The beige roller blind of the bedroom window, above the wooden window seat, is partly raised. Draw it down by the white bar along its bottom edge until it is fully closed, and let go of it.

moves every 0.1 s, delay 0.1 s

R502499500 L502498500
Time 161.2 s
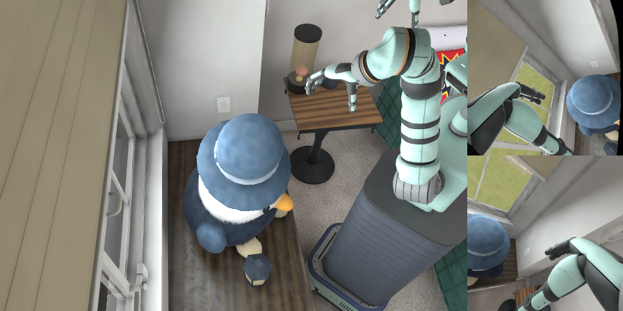C553 R608638462500600500421500562081t513490603i518589604m503589605e677637481 L554638389500600499579500439081t513510603i518411604m503411605e611641409

L498502498494501500500t500494501i500506501m500506500
L492509496484503500500t500489501i500511501m500512500
L485515493474505500500t500489501i500512501m500512500
L480518489466507499500t500488500i500511500m500512500
L476517486460509496500t500489500i500511500m500512500
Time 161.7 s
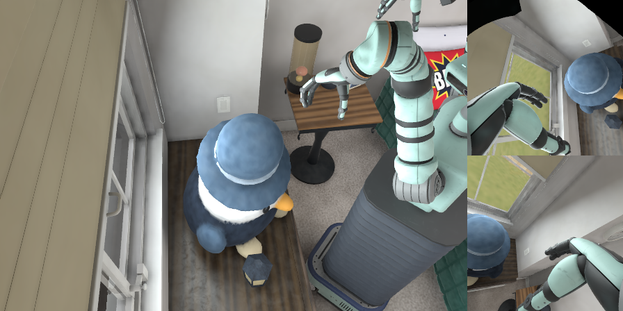C553 R608638462500600500421500561081t513490603i518589604m503589605e677637481 L549643385499596471575481437065t513500605i518422606m503422605e607644413

L474515483456511493500t500494500i500503500m500502500
L472513481455512490500t501479498i500513499m500507499
L472510480455512488500t500497500i500502500m500503500
R502498499 L472508481456512485500t501485498i500510499m500507499e476533521
L471506480457511482500t500506500i500497500m500501500e476534517
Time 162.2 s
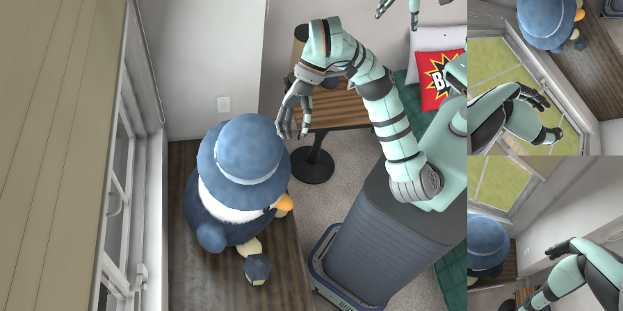C553 R607638462500600500421500561081t513490603i518589604m503589605e677637481 L531649372498536407550419468038t513484604i518435605m503432605e590661427

L470505481459510480500e474536514
L469505481460509478500e473536511
L468504481461508476500
L468504481462507474500
L468503481463505472500
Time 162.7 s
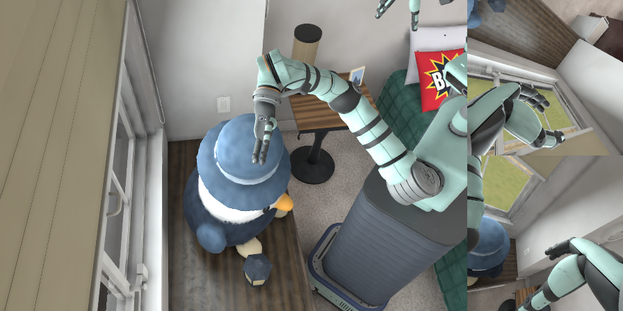C553 R608638462500600500421500561081t513490603i518589604m503589605e677637481 L513650362482467407507405532044t513489604i518432605m503432605e576681432

L467502481464504471500
L468502481465504471500e478536493
L468502481465503470500e480534490
L468501482465501469500e481534486
L469500483465500469500e479534480
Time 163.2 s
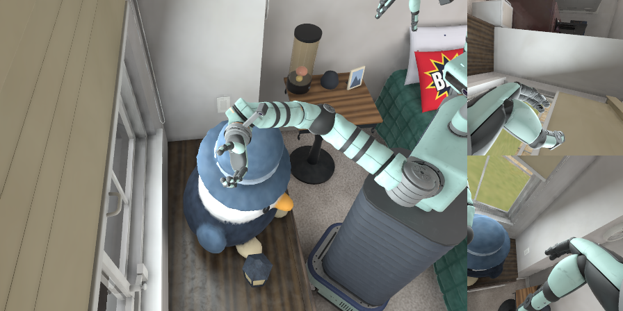C553 R607638462500600500421500561081t513490603i518589604m503589605e677637481 L492651353447437443467454582044t513489604i518432605m503432605e563700426

L469499484464500468500e479533477
L469499485464499468500
L470499487464498468500
L471499489464498468500
L472500490464498467500
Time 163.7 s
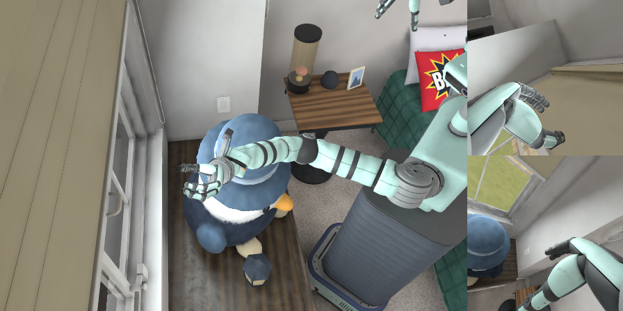C553 R607638462500600500421500561081t513490603i518589604m503589605e678637481 L472652346413456479461538584044t513489604i518432605m503432605e553717410

L474500491463497467500
L478502492462497468500
L480504493462497468500
L484507494465497469500
L490508495469497472500
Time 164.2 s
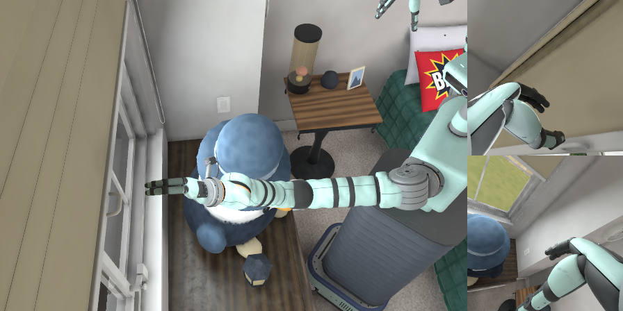C553 R607638462500600500421500561081t513490603i518589604m503589605e678637481 L458657342401505486500594534044t513489604i518432605m503432605e549729375

L494507496475498478500
L498505497482499484500
L500502499489500490500
L502499500
L502498500499501499500
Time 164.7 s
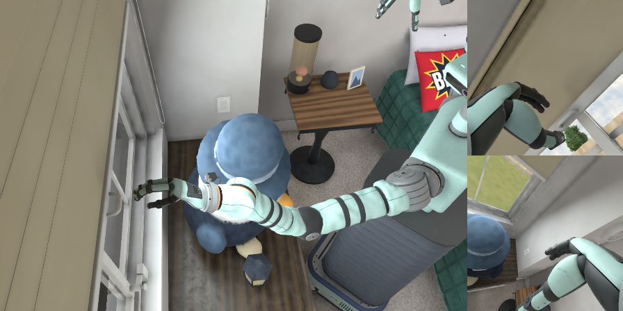C553 R608637462500600500421500561081t513490603i518589604m503589605e678637481 L456661340406526478525597506044t513489604i518432605m503432605e552726359

hold
Lt500499500i500501500
L499497499t500495500i500505500m500504500
L492496498
L486496498t500495500i500505500m500505500
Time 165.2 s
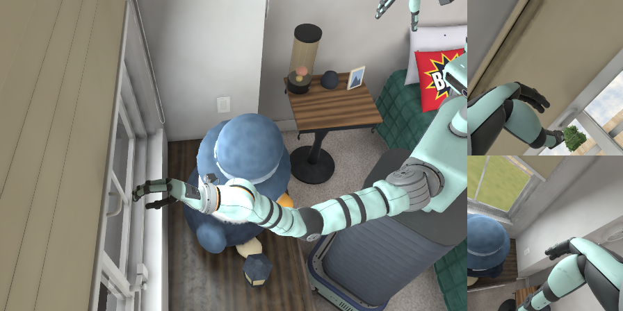C553 R608638462500600500421500561081t513490603i518589604m503589605e678637481 L454661339406526478526596506038t513486604i518435605m503435605e552724358

L482497498t500496500i500505500m500504500
L483498498i500505500m500504500
L486498499t499497500i500505500m500504500
L491497498t499497500i500505500m500504500
L496498499t500497500i500505500m500504500
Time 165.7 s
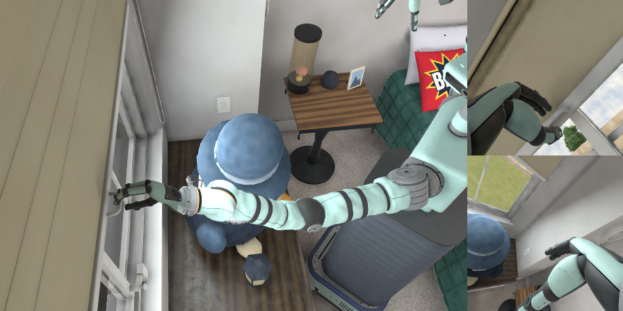C553 R607638462500600500421500561081t513490603i518589604m503589605e678637481 L444661338406526478526596506027t513481604i518442605m504441605e551713360

L499498500t500497500i500505500m500504500
Lt500496500i500505500m500504500
L502498500i500505500m500504500
Lt500496500i500505500m500504500
L502499501t500496500i500505500m500504500
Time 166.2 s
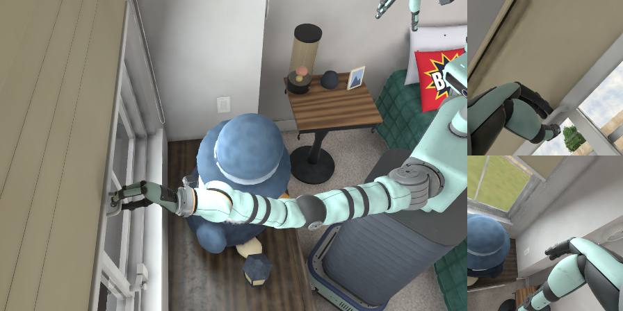C553 R608638462500600500421500561081t513490603i518589604m503589605e678637481 L443661338406526478526596506017t513477604i518449605m504446605e551711360

L502500501t500496500i500505500m500504500
L503505500t500496500i500506500m500504500
L503510500t500496500i500503500m500504500
L502519500t500496500i500501499m500505500
L502528500t500496500m500505500
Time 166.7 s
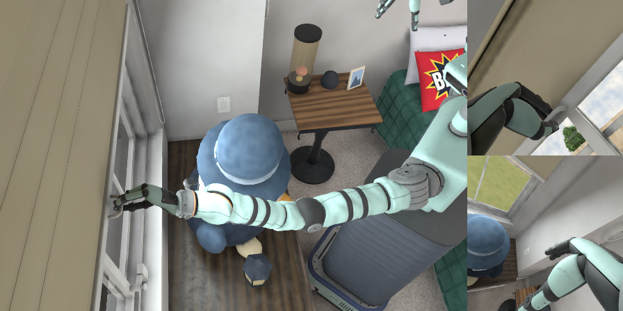C553 R608638462500600500421500561081t513490603i518589604m503589605e678637481 L443667338406526479526596506007t513471604i518453606m504451605e551717359

L502536500t500496500i500501499m500500499
L502543500500500499500t500496500m500499499
L502548500t500496500
L502550500t500496500
L502552501500499499500t500499500i499504499
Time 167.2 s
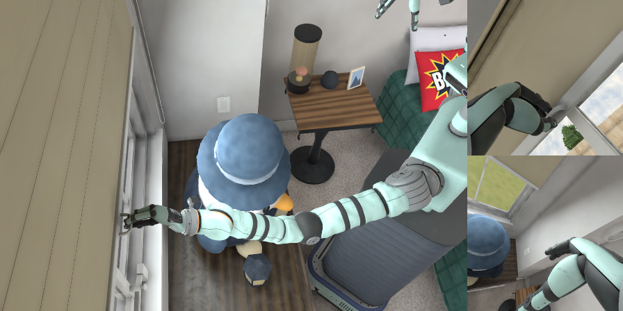C553 R608638462500600500421500561081t513490603i518589604m503589605e678637481 L443691338406527479526596506004t513466605i518451606m503449606e554736359

L502553501t502484493i499515494m500507497
L501553500501500499500t504471483i498524488m501513494
L501553500t506464475i497529483m501516492
L503552500500500499500t505467477
L504551501i497528484
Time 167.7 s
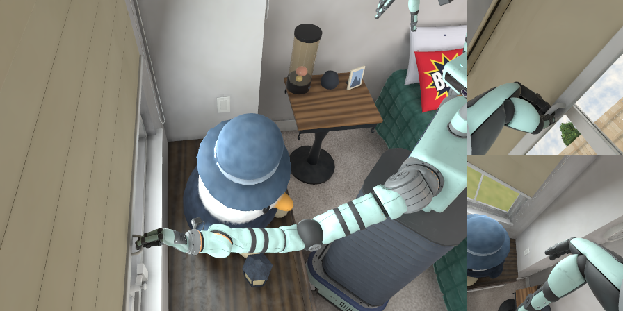C553 R607638462500600500421500561081t513490603i518589604m503589605e678637481 L442722337407529479528596507000t514460602i518453605m506453604e559751361

L505551501500500499500t504471480
L505551502
L505547502500500499500
L505541501
L505532501
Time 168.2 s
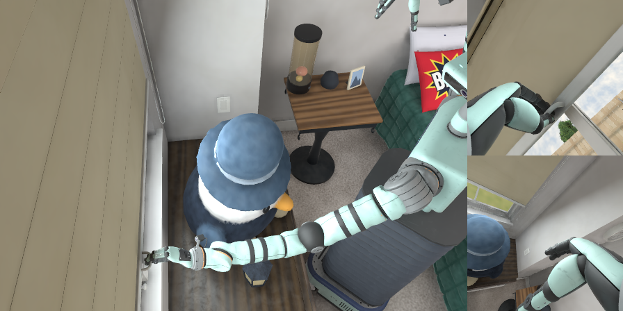C553 R607638462500600500421500561081t513490603i518589604m503589605e678637481 L442749337407530479530595507000t514460602i518453605m507454604e562757363

L505522501
L506512501
hold
L505498502
hold
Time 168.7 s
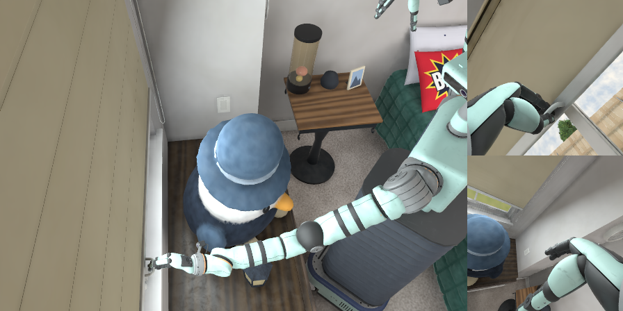C553 R607638462500600500421500561081t513490603i518589604m503589605e678637481 L442757337407531479530595507000t514460602i518454605m507454604e561756363

L506496501500500500500
hold
R504500501 L505497502
R504504501e498505497 L505501502e500506500
R504509501e498511496 L506507501t505471480m498513493e501513500
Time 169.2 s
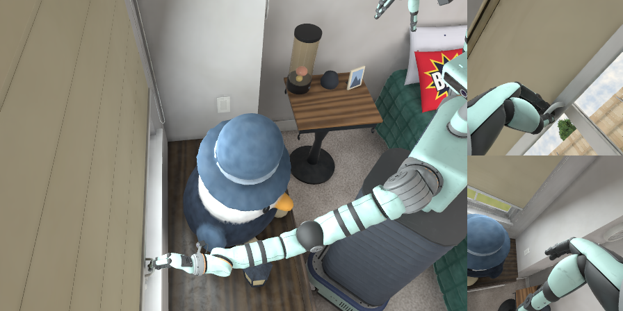C553 R607639462500600500421500561081t513490603i518589604m503589605e678637481 L442758337407531479530595507000t514460602i518453605m507454604e561757363

R504514501e498516496 L505513501e501521500
R504518501e498520496 L505515502e501525499
R504522500e497522499 L506520501i497528483m503510494e501527499
R504525500e498522502 L506523500500500500500e500526500
R504523500e497521502 L506521500e500526501
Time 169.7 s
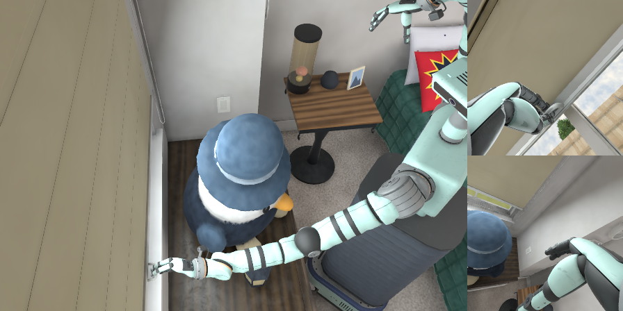C553 R606651463500600500421500562081t513490603i518589604m503589605e679648482 L442770337407532479531595507000t513460602i518454605m504454604e561770363

R504520501e495521501 L505518501m501511493e500526501
R503519501e493522501 L505516502e500526501
R503519501e492522503 L505517502499500500500e501527501
R503518501e491522503 L505516502m497513492e501527501
R504519501499500500500e490522504 L505516502e501527501
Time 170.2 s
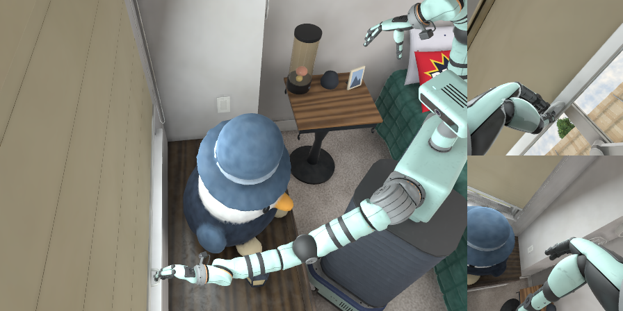C553 R606662463500600500421500561081t513490603i518589604m503589605e677660485 L442782337408532479531595506000t514460602i518454605m507455604e562784363

R504521502e490523506 L505518502e501527501
R501521503e489524505 L505516502t506471481m500511494e501528501
R497523505499500499500e487524505 L505516501e501528501
R494525507498500498500e486524507 L505517501m502510495e501528501
R493527509498500498500e485525508 L505518501e501528501
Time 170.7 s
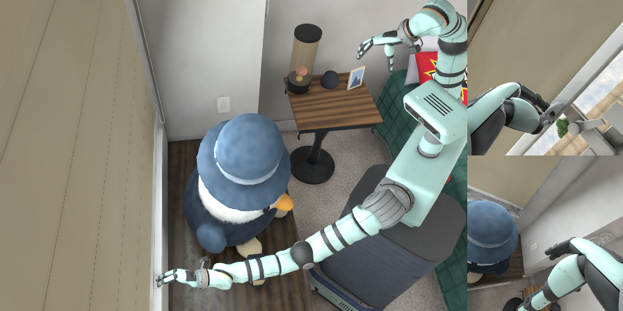C553 R604676465502600498421503562081t513490603i518589604m503589605e672673489 L442794338408532479532595506000t513460602i518454605m502455604e562799363

R492527510499500498500e485525508 L505517501e501529501
R492526510499500498500e485525507 L505516502i497529483m500511493e500529502
R491528511498500498500e485525508 L505516502e500528502
R490529511498500498500e484526509 L505517502e500528501
R490529511498500498500e483527509 L505516502t505471481m498513492e500528501
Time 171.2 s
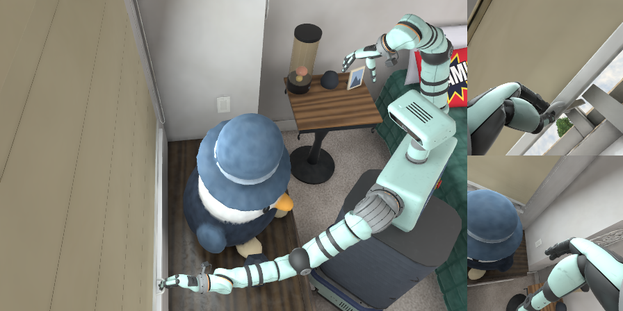C553 R597692470506600495421508561081t513490603i518589604m503589605e665687495 L442806337408532479531595506000t514460602i518454605m507455604e562814363

R490529511498500497500e484527508 L505515502e500529501
R490529511498500497500e484527508 L505514502e500529501
R492526510498500498500e485526506 L506512501i497529482m501510494e500528501
R495519507498500499500e487524502 L506507501e500527501
R499511504e490516500 L506504501500499501500t506469478i497528484e500518501
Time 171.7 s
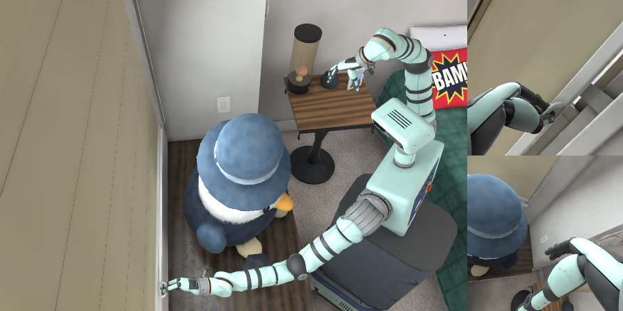C553 R590707476511599491422514561081t513490603i518589604m503589605e658701499 L442814338408532479531595506000t513459602i518453606m503455604e561829363

R500505501 L506502501e501508502
R501500499500500500500 Le502502502
L506501501
hold
hold
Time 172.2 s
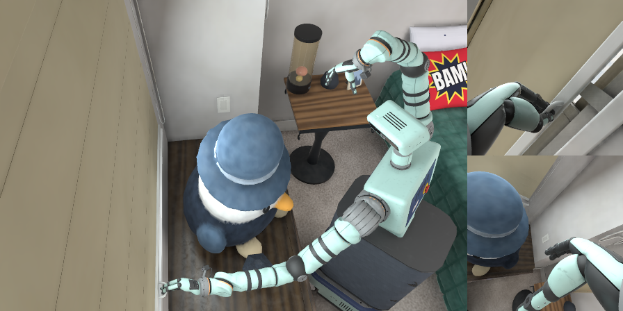C553 R590709476511599491422514561081t513490603i518589604m503589605e657702499 L442814337408531478531595507000t513458601i518452606m504454605e561831363

L506500501t504477485i497524488m500510495
L506499501t501492496i499509497m500503498
L507498501t500501500i500499500m500499500
L508498501t500501500
L512496502t500501499i500500499m500500499
L518494504t500502499i500501499m500501498
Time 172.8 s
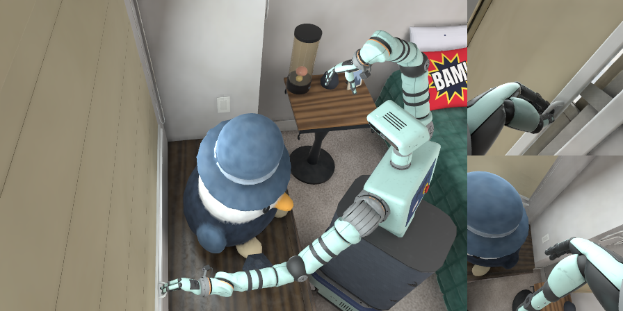C553 R590709476511599491422515561081t513490603i518589604m503589605e657702499 L443814338408532478531595507000t513460602i519446607m504448607e563832363

L529489507t500507501i499501499m500500497
L543482510500500502500t499516502i498499497m500497495
R508498502 L551479511t499518503i498496498m500494497
L546479511t500515502m500493500
L538482510t500510501i500497500m500497501
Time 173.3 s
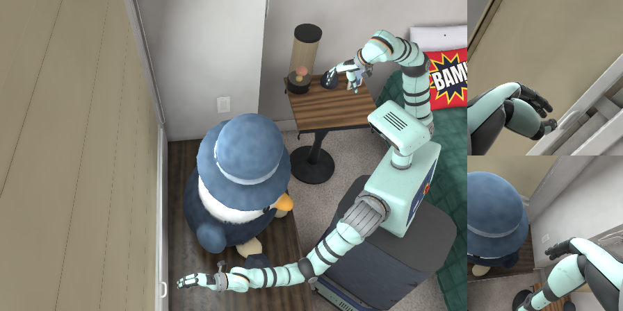C553 R592708476511599491422514561081t513490603i518589604m503589605e657702499 L462807341408531478530595507021t513475604i518441605m504440604e577844366

R497501500 L530484508e519510500
L518489505e511505498
L508494503e503501500
Le500500501
R501499500
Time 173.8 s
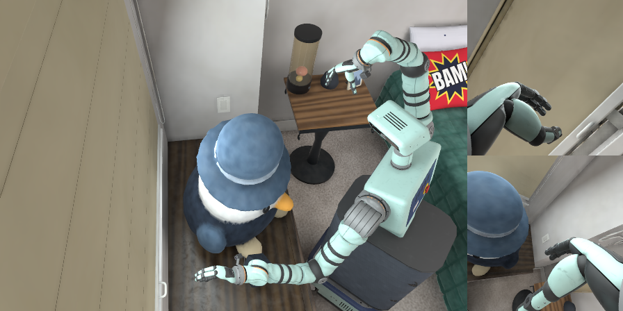C553 R590709476511599491422514561081t513490603i518589604m503589605e657702499 L473802344408531478530595507030t513482604i518439605m504439605e582847366

hold
hold
R502499501 L501498500
hold
L502497500
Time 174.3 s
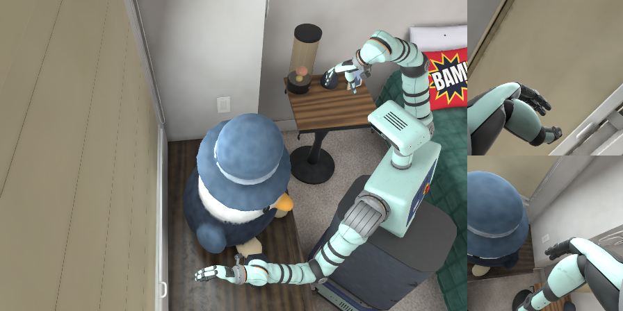C553 R590709476511599491422514561081t513490603i518589604m503589605e657703498 L472802344407531478530595507030t513482604i518439605m504439605e582847366

R502499500 L502496500
L502496500
hold
L502498501
hold
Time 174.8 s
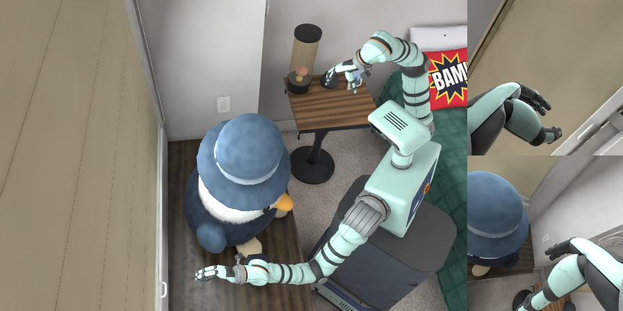C553 R590709476511599491422514561081t513490603i518589604m503589605e657703499 L473801344407531478530595507030t513482604i518439605m504439605e582847366

hold
hold
hold
hold
hold
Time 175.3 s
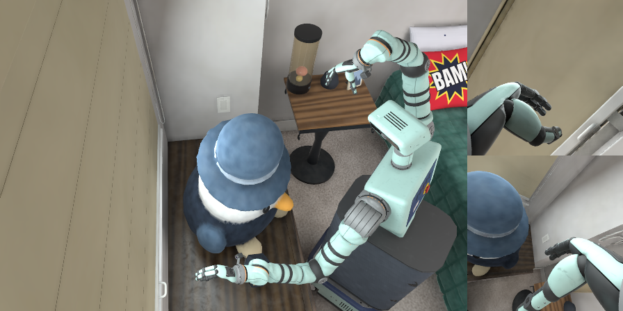C553 R590709476511599491422514561081t513490603i518589604m503589605e657703499 L473801344407531478530595507030t513482604i518439605m504439605e582847366

hold
hold
hold
hold
hold
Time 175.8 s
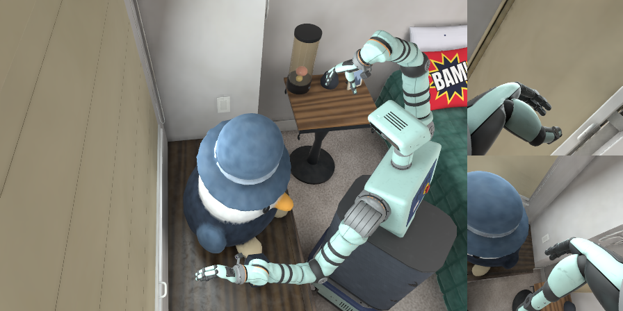C553 R590709476511599491422514561081t513490603i518589604m503589605e657703499 L473801344407531478530595507030t513482604i518439605m504439605e582847366

done
